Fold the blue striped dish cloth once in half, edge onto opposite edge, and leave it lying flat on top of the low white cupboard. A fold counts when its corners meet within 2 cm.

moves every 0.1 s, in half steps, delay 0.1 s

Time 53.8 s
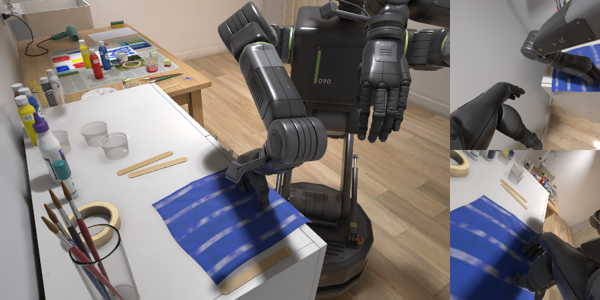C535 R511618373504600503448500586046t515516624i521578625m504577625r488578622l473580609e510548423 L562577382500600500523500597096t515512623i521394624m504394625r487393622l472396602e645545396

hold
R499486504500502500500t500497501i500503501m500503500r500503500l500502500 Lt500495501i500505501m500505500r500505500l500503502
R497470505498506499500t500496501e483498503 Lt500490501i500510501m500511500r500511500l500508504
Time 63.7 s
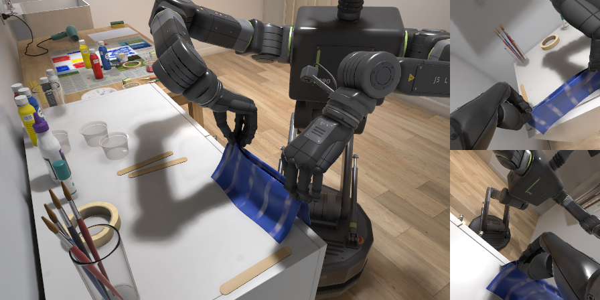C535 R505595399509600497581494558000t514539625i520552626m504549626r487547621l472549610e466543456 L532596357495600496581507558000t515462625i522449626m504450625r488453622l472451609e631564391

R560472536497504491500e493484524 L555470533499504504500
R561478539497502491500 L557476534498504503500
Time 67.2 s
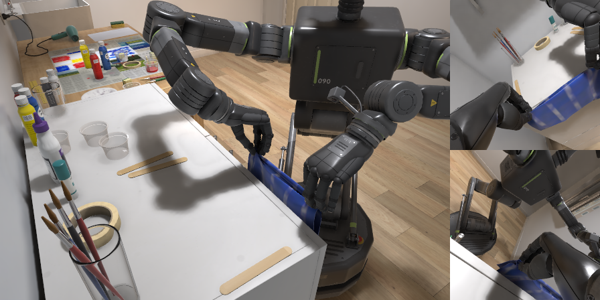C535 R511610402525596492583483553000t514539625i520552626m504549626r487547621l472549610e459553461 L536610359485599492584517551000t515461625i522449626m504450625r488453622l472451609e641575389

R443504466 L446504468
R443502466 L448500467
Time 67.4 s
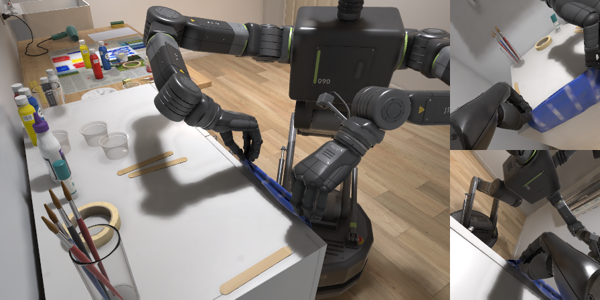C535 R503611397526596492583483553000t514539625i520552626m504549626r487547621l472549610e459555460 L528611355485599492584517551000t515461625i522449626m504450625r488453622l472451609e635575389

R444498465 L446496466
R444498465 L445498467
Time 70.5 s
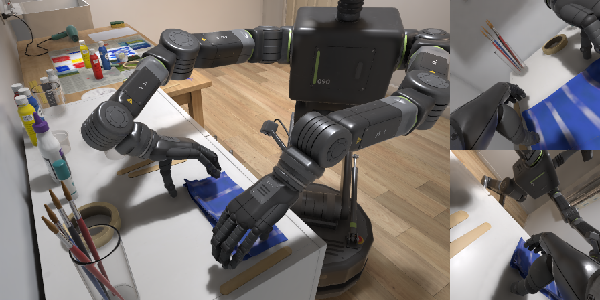C535 R478615382525596491583483553080t515500624i521594626m504595625r487595622l473594607e469564443 L504614340485598491584517551080t515501624i521406625m504406625r488405622l472404607e598577399

R503494502 L503494502
R503490502 L503492502
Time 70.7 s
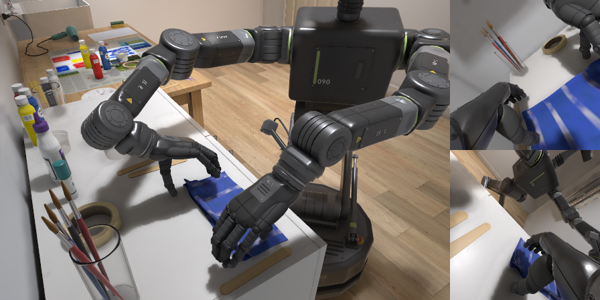C535 R478614382525596491583483553080t515500624i521594626m504595625r487595622l473594607e469564443 L504614340485598491584517551080t515501624i521406625m504406625r488405622l472404607e598577399

R502488504 L503490502
R502484504 L505484503
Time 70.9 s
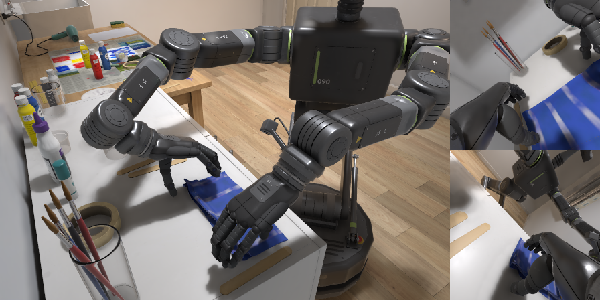C535 R478613382525596491583483553080t515500624i521594626m504595625r487595622l473594607e469563443 L504613340485598491584517551080t515501624i521406625m504406625r488405622l472404607e598577399

R503480502 L504478505e494482505
R503470502 L508466503e498470503
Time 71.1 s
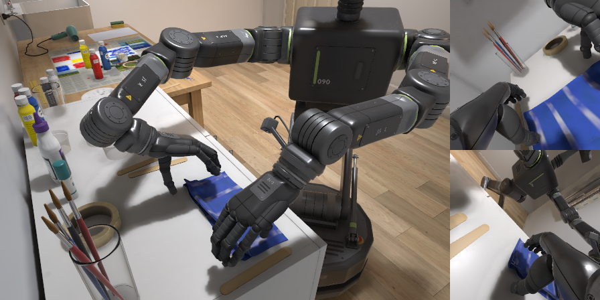C535 R478612382525596492583483553080t515500624i521594626m504595625r487595622l473594607e469563443 L504611340485598491584517551080t515501624i521406625m504406625r488405622l472404607e598575399

R503456507 L517450500e508466498
R502444511 L533438498
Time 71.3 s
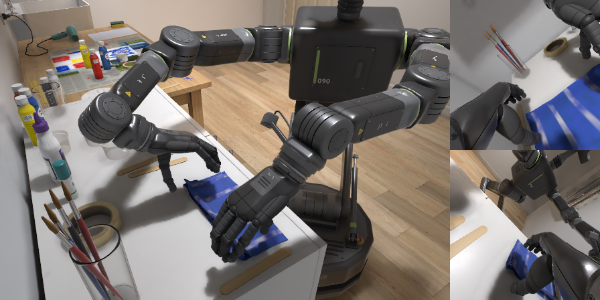C535 R478607383525596491583483553080t515500624i521594626m504595625r487595622l473594607e469561443 L505607340485598491584518551080t515501624i521406625m504406625r488405622l472404607e599571399

R502434516 L546428497
R499430519e506460509 L557428495
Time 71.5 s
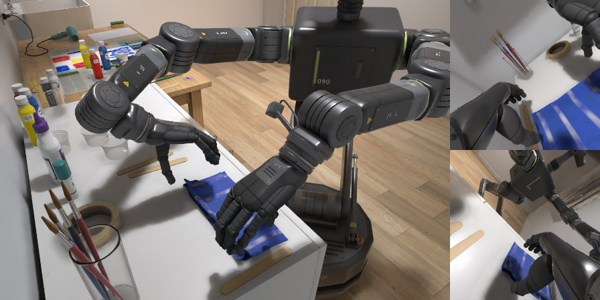C535 R478601384525596491583483553080t515500624i521594626m504595625r487595622l473594607e469558445 L510599339485598491584518551080t515501624i521406625m504406625r488405622l472404607e604567397

R499430523 L565432493
R500438524e524432507 L564442495e554470488
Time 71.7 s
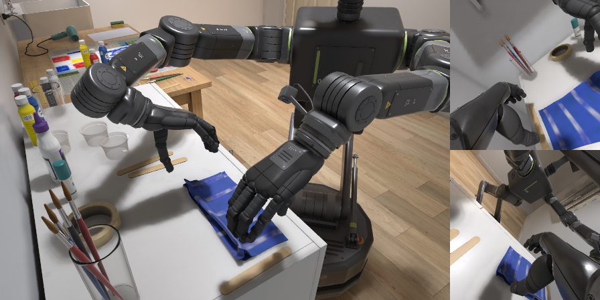C535 R478595385525596491583483553080t515500624i521594626m504595625r487595622l473594607e469553446 L514594339485598491584518551080t515501624i521406625m504406625r488405622l472404607e610564395

R500452524e528432505 L553458497e540476491
R499462519e524448504 L536472498
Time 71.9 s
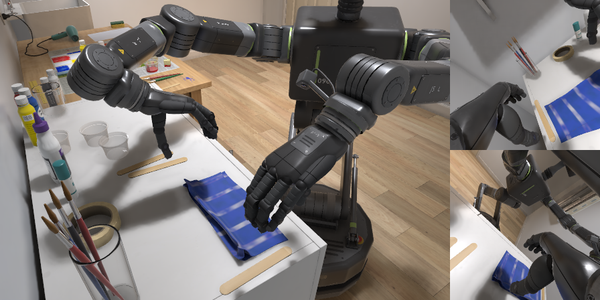C535 R478589388525596492583483553080t515500624i521594626m504595625r487595622l473594607e472545447 L522588338485598491584518551080t515501624i521406625m504406625r488405622l472404607e615561394

R499480512 L517486500
hold
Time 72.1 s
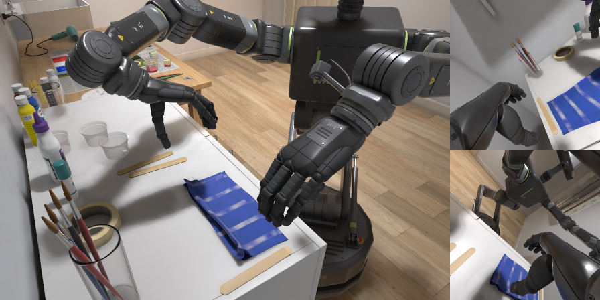C535 R478586389525596491583483553080t515500624i521594626m504595625r487595622l473594607e473542448 L524586338485598491584518551080t515501624i521406625m504406625r488405622l472404607e617560393

hold
hold
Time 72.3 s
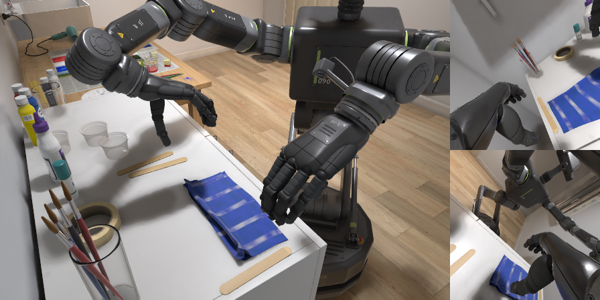C535 R477587389525596491583483553080t515500624i521594626m504595625r487595622l473594607e473542448 L523586337485598491584517551080t515501624i521406625m504406625r488405622l472404607e617561394

hold
R505496503
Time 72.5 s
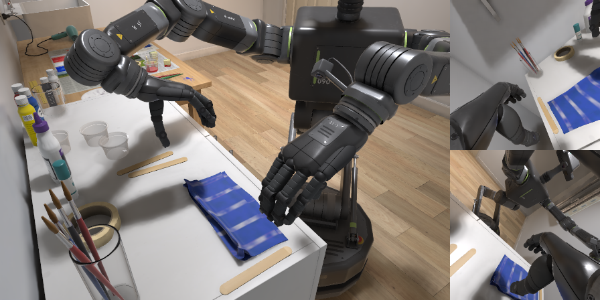C535 R477587389525596491583483553080t515500624i521594626m504595625r487595622l473594607e473542448 L523586337485598491584517551080t515501624i521406625m504406625r488405622l472404607e617561393

L506496502
hold
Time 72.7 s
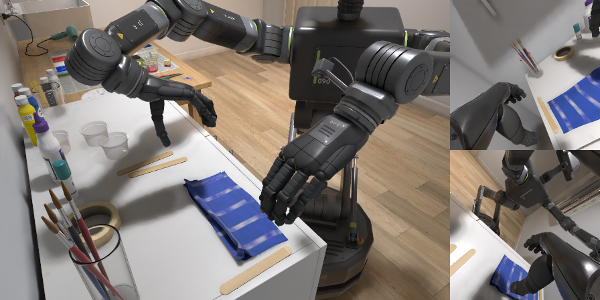C535 R477586389525596491583483553080t515500624i521594626m504595625r487595622l473594607e473542448 L524586337485598491584517551080t515501624i521406625m504406625r488405622l472404607e617560393

hold
hold
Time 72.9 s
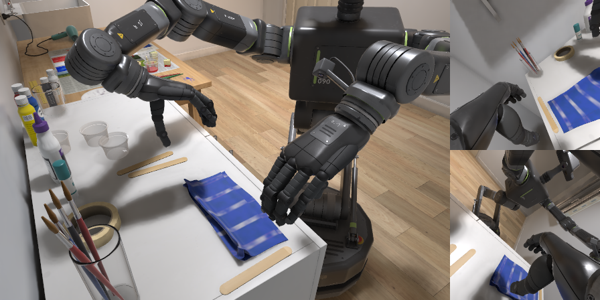C535 R477587389525596491583483553080t515500624i521594626m504595625r487595622l473594607e473542448 L524586337485598491584517551080t515501624i521406625m504406625r488405622l472404607e617560393

R501508498500500507500 L498506511502500497500
R499520494503500514500 L492516519504500493500
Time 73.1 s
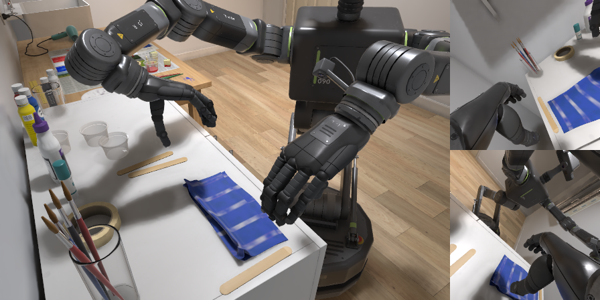C535 R477588389522597492583486553080t515500624i521594626m504595625r487595622l473594607e473542448 L523587339487599493584515551080t515501624i521406625m504406625r488405622l472404607e617560394

R493534488503502521500e506514485 L484530528505502489500
R491542482503502528500e504522483 L478540529506502487500
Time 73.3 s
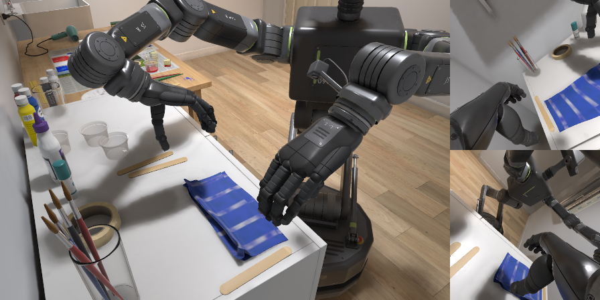C535 R476591388516598493584490553080t515500624i521594626m504595625r487595622l473594607e473543447 L522590341489599494585512551080t515501624i521406625m504406625r488405622l472404607e614561394

R489542478503502531500e512520475 L476548528507500486500
R488540475503502531500e518522466 L480550523509500487500
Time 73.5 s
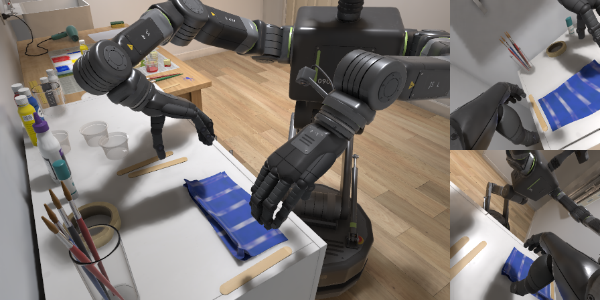C535 R474596385505600494585499552080t515500624i521594626m504595625r487595622l473594607e474545445 L519595343495600497586506551080t515501624i521406625m504406625r488405622l472404607e610562395

R484546470503502524500e518542459 L482554516509500487500
R479550467502500516500e523564448 L484556509507500486500
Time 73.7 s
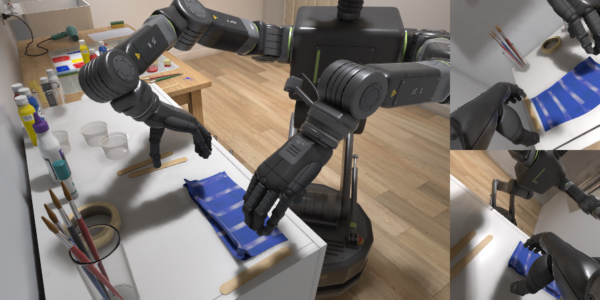C535 R472601382495600495585506551080t515500624i521594626m504595625r487595622l473594607e476548441 L517601345500600500586500551080t515501624i521406625m504406625r488405622l472404607e605564397

R479548474e521566454 L487550505506500487500
R485540483e518558466 L492536502507500490500
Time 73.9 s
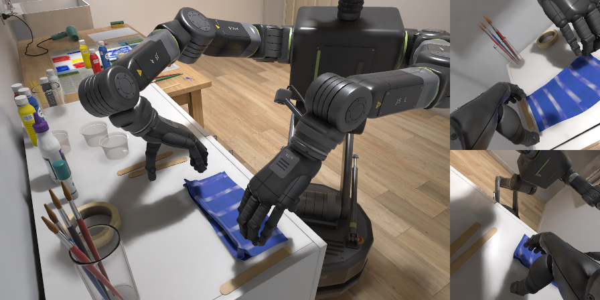C535 R469607378493600496585508552080t515500624i521594626m504595625r487595622l473594607e478555436 L516607346505600503586494551080t515501624i521406625m504406625r488405622l472404607e599567399

R495520494 L499516502
R502504501
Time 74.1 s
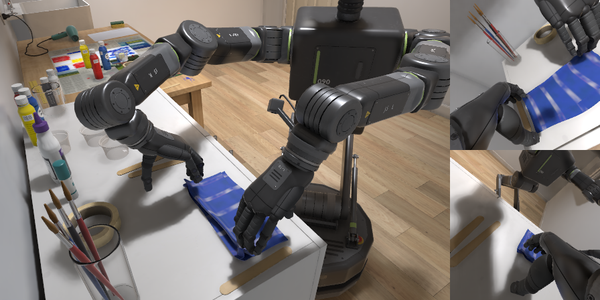C535 R467610377493600496585508552080t515500624i521594626m504595625r487595622l473594607e479559434 L515610345507600505586491551080t515501624i521406625m504406625r488405622l472404607e595568402

hold
hold
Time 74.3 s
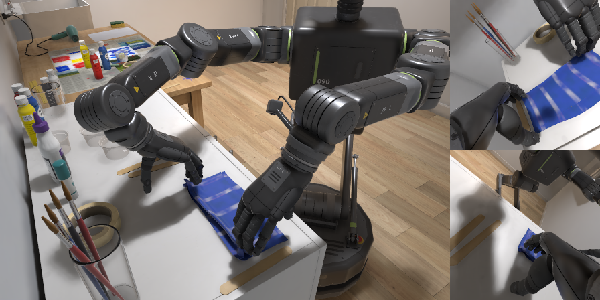C535 R467610377493600496585509552080t515500624i521594626m504595625r487595622l473594607e479559434 L515609345507600505586491551080t515501624i521406625m504406625r488405622l472404607e595567401

hold
hold
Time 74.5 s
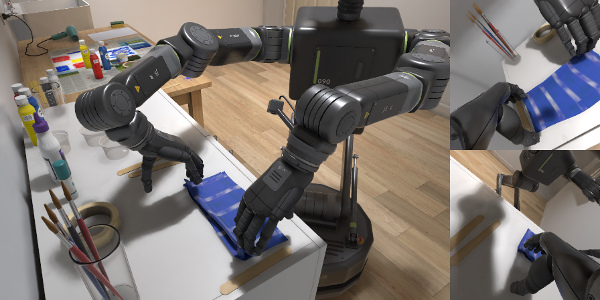C535 R467610377493600496585509552080t515500624i521594626m504595625r487595622l473594607e479559434 L515610345507600505586491551080t515501624i521406625m504406625r488405622l472404607e595568401

R502498504 L501500506
hold
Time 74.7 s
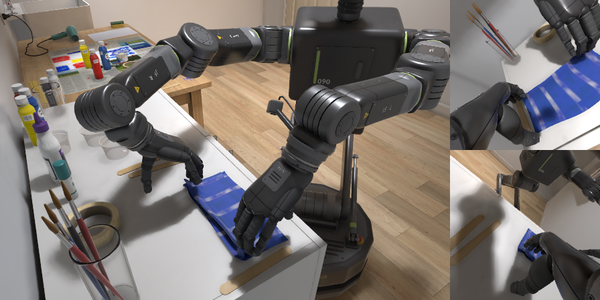C535 R467610377493600496585509552080t515500624i521594626m504595625r487595622l473594607e479559434 L515610346507600505586491551080t515501624i521406625m504406625r488405622l472404607e595568401

L502498504
R504498505
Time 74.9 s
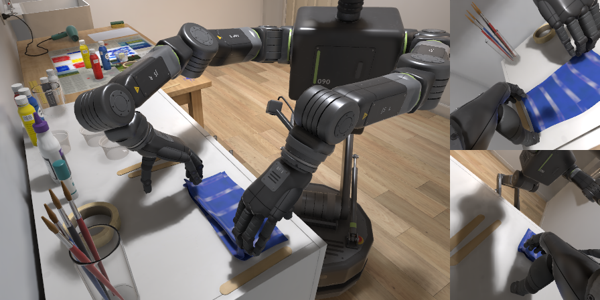C535 R467610377493600496585509552080t515500624i521594626m504595625r487595622l473594607e479559434 L515610345507600505586491551080t515501624i521406625m504406625r488405622l472404607e595568402

hold
hold
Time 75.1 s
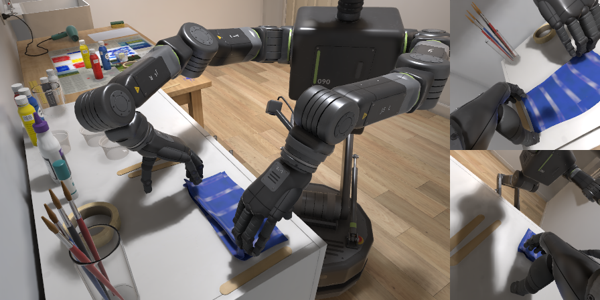C535 R467610377493600496585509552080t515500624i521594626m504595625r487595622l473594607e479559434 L515610346507600505586491551080t515501624i521406625m504406625r488405622l472404607e594568402

R501504503500502500500 L503504502
R497516501 L500516500498500499500
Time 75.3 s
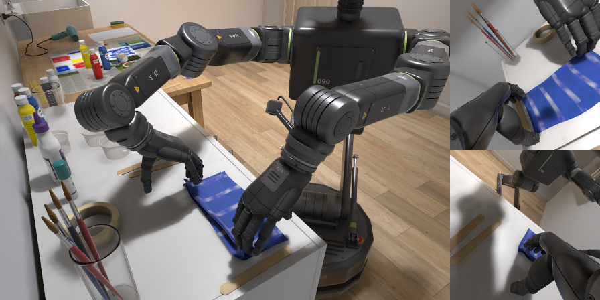C535 R467610377493600496585509551080t515500624i521594626m504595625r487595622l473594607e479560434 L515610345507600505586492551080t515501624i521406625m504406625r488405622l472404607e594568402

R496524499 L498526499
R494524501 L498526499
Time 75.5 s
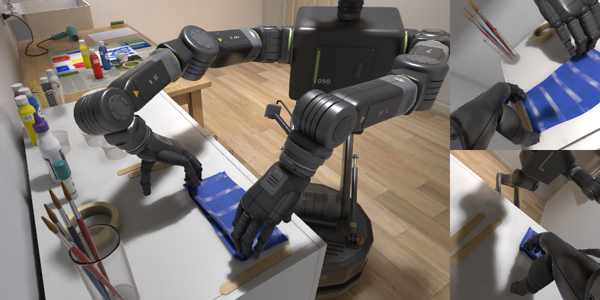C535 R466613377493600496586508551080t515500624i521594626m504595625r487595622l473594607e480562433 L514613345508600504586491551080t515501624i521406625m504406625r488405622l472404607e592569403

R497516501 L500518500
R501510503 L502512504
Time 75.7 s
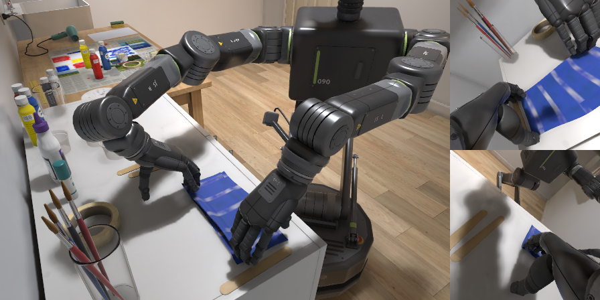C535 R465616376493600496586508551080t515500624i521594626m504595625r487595622l473594607e481564432 L513616344508600504586491551080t515501624i521406625m504406625r488405622l472404607e591571404

R504506505 L505508503
R504506505 L505508503
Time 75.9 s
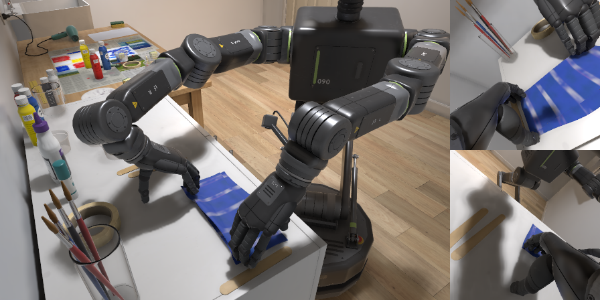C535 R465616377493600496586508551079t515500624i521594626m504594625r487595622l473594607e481565432 L513616344507600504586492551080t515501624i521406625m504406625r488405622l472404607e591571404

R502506504 L505508503
hold
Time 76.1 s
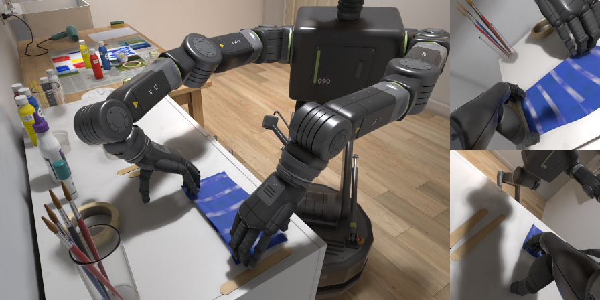C535 R465616377493600495586508551079t515500624i521594626m504594625r487595622l473594607e481565431 L513616344507600503586492551079t515501624i521406625m504406625r488405622l472404607e591571404

R502506501
Lm501499501
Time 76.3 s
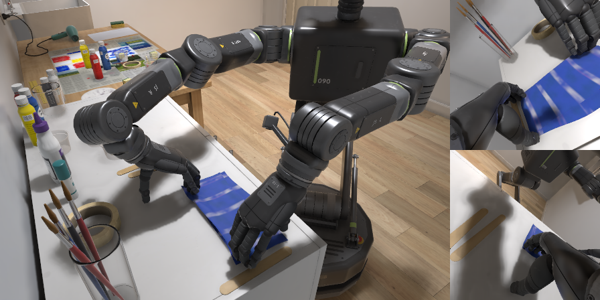C535 R466617377494600496586508551079t515500624i521593626m504594625r487595622l473594607e481566431 L513616344507600503586493551079t515501624i521406625m504407625r488405622l472404607e591572404

hold
L507508504m501498501
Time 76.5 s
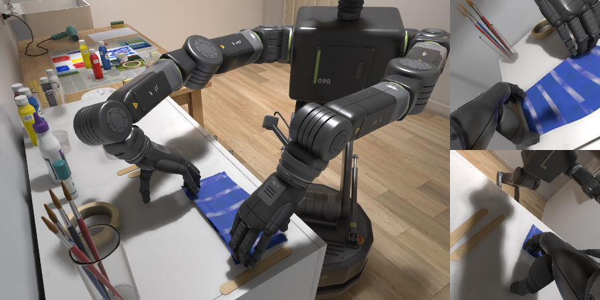C535 R466617377494600496586508551079t515500624i521593626m504593625r487595622l473594607e481566431 L513616344506600503586493551079t515501624i521406625m504407625r488405622l472404607e591572404

Ri500502499
Rm500502501
